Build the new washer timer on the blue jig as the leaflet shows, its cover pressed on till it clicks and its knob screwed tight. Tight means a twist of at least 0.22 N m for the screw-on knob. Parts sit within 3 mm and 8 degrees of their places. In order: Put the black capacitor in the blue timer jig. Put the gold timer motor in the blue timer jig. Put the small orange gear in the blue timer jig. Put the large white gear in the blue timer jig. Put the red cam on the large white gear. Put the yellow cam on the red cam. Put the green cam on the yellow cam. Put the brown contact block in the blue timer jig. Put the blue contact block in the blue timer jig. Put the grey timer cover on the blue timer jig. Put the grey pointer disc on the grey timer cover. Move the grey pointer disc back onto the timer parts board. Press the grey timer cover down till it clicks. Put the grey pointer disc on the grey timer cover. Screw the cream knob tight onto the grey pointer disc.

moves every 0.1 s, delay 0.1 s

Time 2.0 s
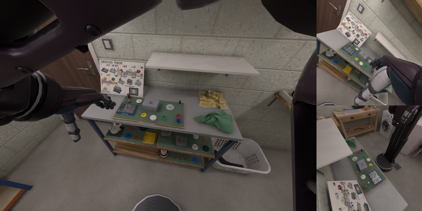C543 R458551293500600500524500597081t513490603i518589604m503589605r489590602l476588586e518489265

hold
R500500500499500501500
R500501499496502504500
R501501497491504510500
R502501495485507517500e525502514
R503499493478511525500e537504519
R504497492471516531500e547509524
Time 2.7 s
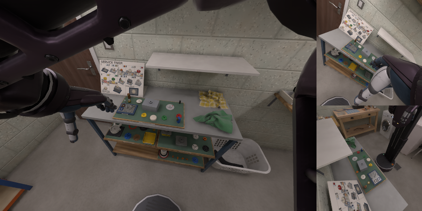C543 R458551292492599493527509596081t513490603i518589604m503589605r489590602l476588586e523490268

R505491493464521537500e557517529
R507485497458526541500e566526530
R511477504451532544500e573536529
R518472515445538544500e577547525
R527470528439543545500e580557518
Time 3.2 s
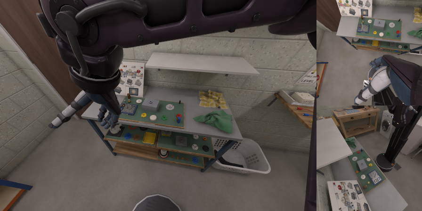C543 R458545288427554458527579555081t513490603i518589604m503590605r489590602l476588586e550499280

R538474543435546543500e579564508
R552483557431549542500e577571497
R565500567428549539500e572572484
R576521569428548536500e564572473
R585543565428548533500
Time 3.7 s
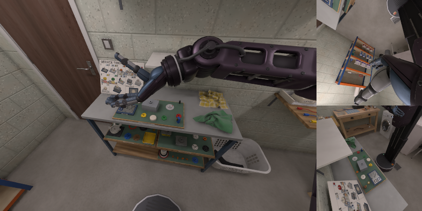C543 R477532311407470522463581456081t513490603i518589604m503590605r489590602l476588586e586528282

R588561552431546530500
R586574536435543527500
R579579519441539523500
R570579504448534519500
R559571493456529516500
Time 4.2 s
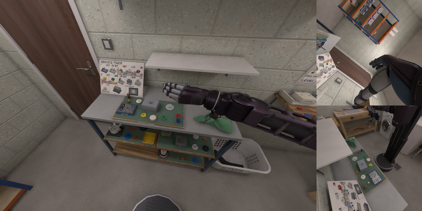C543 R520562336466510593406490467081t513490603i518589604m503590605r489590602l476588586e607555261

R547560486464524512500
R534545485473519508500
R521530488482512505500
R509514494491506502500
hold
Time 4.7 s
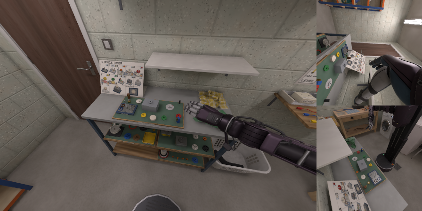C543 R542590331493556582408465516081t513490603i518589604m503590605r489590602l476588586e613561245

hold
hold
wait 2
R498499500
R497499500
hold
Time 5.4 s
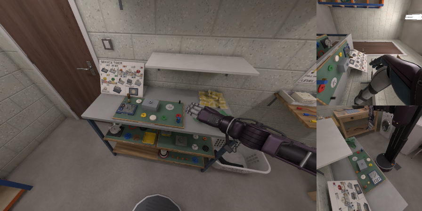C543 R543591331494559581408466518081t513490603i518589604m503590605r489590602l476588586e613561245

hold
hold
B500501500
B501505498
B503512496
B506520493
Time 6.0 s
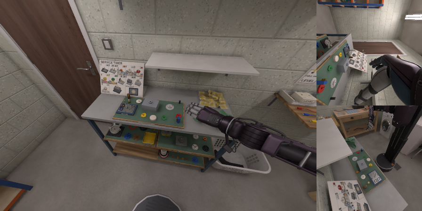C543 R543591331494559581408465518081t513490603i518589604m503590605r489590602l476588586e612561245

B508528491
B510534488
B512541486
B514548484
B516553482
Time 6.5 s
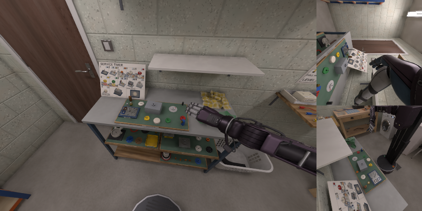C543 R542591331494558581408465518081t513490603i518589604m503590605r489590602l476588586e612561246

B517557480
B519562479
B520566478
B521568477
B521569476
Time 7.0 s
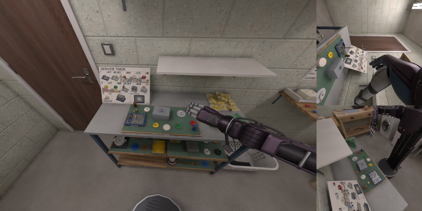C543 R543591331494558581408465518081t513490603i518589604m503590605r489590602l476588586e612561246

B521571476
B521570476
B521571476
B520568477
B519566478
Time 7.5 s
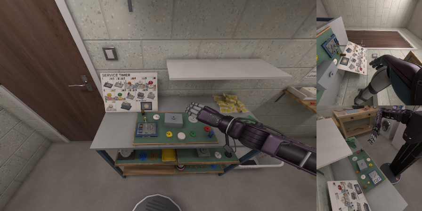C543 R543591331494559581408466518081t513490603i518589604m503590605r489590602l476588586e613561245

B519561479
B518557480
B516553482
B514548484
B512541486
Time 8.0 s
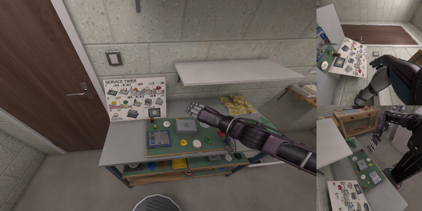C543 R543591330494559581408466518081t513490603i518589604m503590605r489590602l476588586e611561245

B510534488
B507527491
B506520493
B503512496
hold
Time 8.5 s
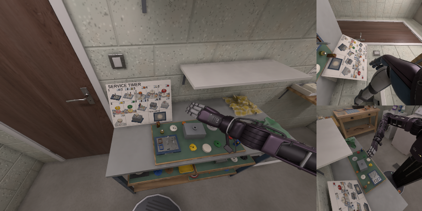C543 R543591330494559581408466518081t513490603i518589604m503590605r489590602l476588586e613561245

hold
hold
hold
hold
hold
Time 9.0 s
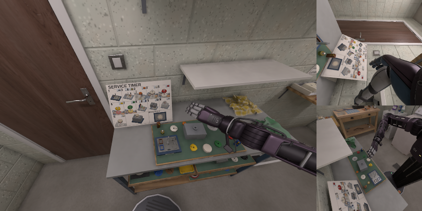C543 R543591331494558581408465518081t513490603i518589604m503590605r489590602l476588586e613561245

hold
hold
hold
R499502500
R498509500e501509499
R498518500e500518500
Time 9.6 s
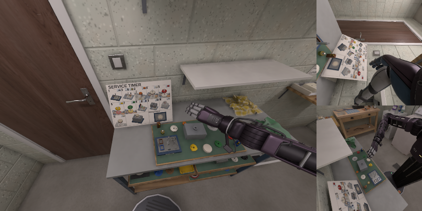C543 R543591331494559581408466518081t513490603i518589604m503590605r489590602l476588586e613561245

R499526500e500526499
R499529500e500528499
R499528500e500528499
R498523500e500524500
R499515500e501517499
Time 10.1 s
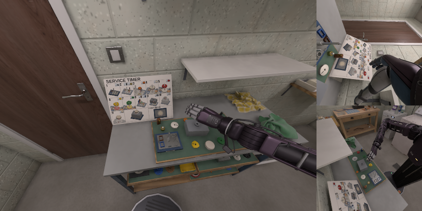C543 R543592331494559581408465518081t513490603i518589604m503590605r489590602l476588586e613561245

hold
hold
hold
hold
hold
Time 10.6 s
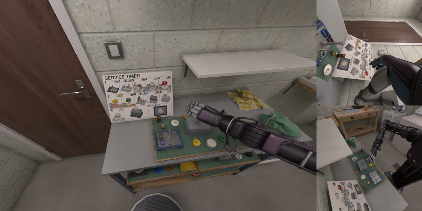C543 R543590331494559581408466518081t513490603i518589604m503590605r489590602l476588586e613560245

R503499503498504500500t500504501i500496501m500495500r500495500l500497502
R509499507496510501500t500511501i500488501m500488500r500488500l500491504
R518499515492519502500i500487501m500488500r500488500l500491504
R528499523488528504500t500513500i500488500m500488500r500488500l501492504
R540498532483538507500t500511500i500489500m500488500r500488500l501490502
R550497539480545510500t500512500i500489500m500488500r500488500l500484502
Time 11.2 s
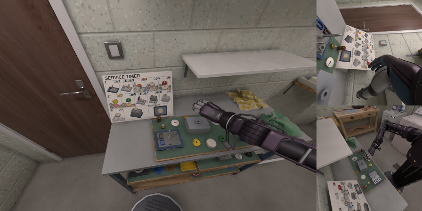C543 R550590336509566574415466541062t513501605i518575606m503577605r490577602l476579590e612561247

R556499543479549513500t500512500i500489500m500488500r500488500l500487501e488492534
R559502545480550516500t500511499i500496499m500498499r500495500l500496500e484490539
R561510545482550518500t500502500i500496500m500496500r500496500l500498500
R561519544484549520500t500501500i500499500m500499500
R558529541488545521500t501514497i500490498m500494499
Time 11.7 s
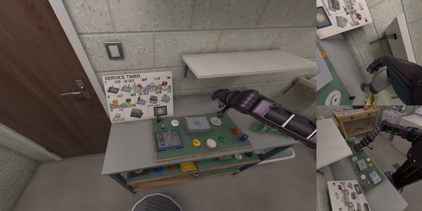C543 R575592352532588535469475592034t513517604i518563605m503564605r490563602l477565592e606559263

R555536538491541521500t500502500i500499500m500498500
R549542532495535519500
R543544528497531517500
R532545520499524512500
R521542514500516508500
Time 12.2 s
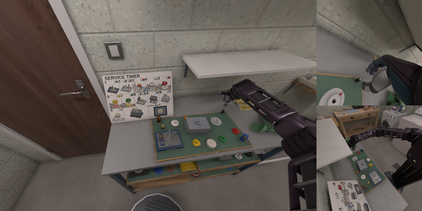C543 R602610370508600500544496590029t513519604i518561605m503561605r490562602l477563592e592564281

R512534507501509504500t500499500
R505524502
R501513500
hold
hold
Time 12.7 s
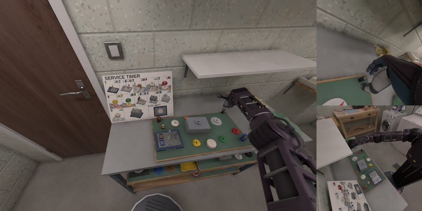C544 R608624374499600499558501582031t512518604i518561605m503561605r490562602l477563592e580570289

hold
hold
Rt500496501i500505501m500502501r500498499
Rt500487502i501514502m500510502r500487493l501495499
Rt500478500i502522500m501520501r501477480l504479490
Rt500477498i502520498m502524499r502476464l506471475
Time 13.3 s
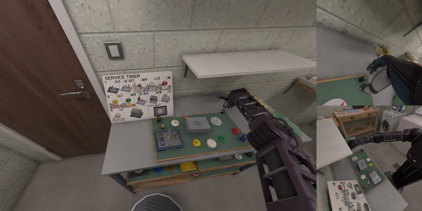C543 R608625374500600500558500582040t512513605i518567607m503564606r489558600l477562592e580571289

Rt500483497i501515497m502519498r502485463l504477463
Rr501495474l502490469
Rl500498485
Rr500500496
R499499499t500511501i500494501m500492500l500500497
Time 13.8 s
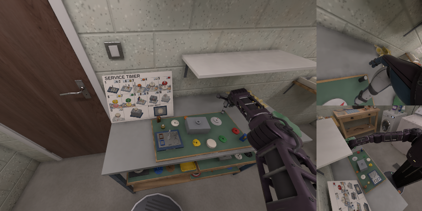C543 R608625374500600500558500582081t512490603i520589604m505589605r492534557l482532553e580571289

R502501500t500516501i500488501m500488500
R504504502t500515501i500487501m500488500
R504510502500500499500t500512500i500489500m500488500
R501510500t500513500i500489500m500488500
R500507498t500512500i500489500m500488500
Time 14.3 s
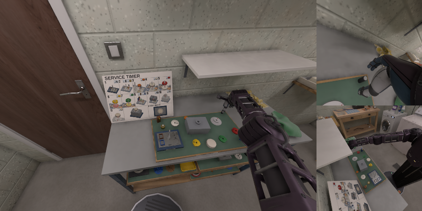C543 R610628375500600500557500582054t512507605i519574606m505574605r492534556l482532550e574570293

Rt500506500i500489500m500490500
Rt500503500i500495500m500495500
Rt500499500i500499500m500499500
Rt501512498i500495499m500495499r500500499l501501499
Rt500501500i500499500m500499500r500500499l501500500
Rt501509498i500494499m500495499r500500498l500501498
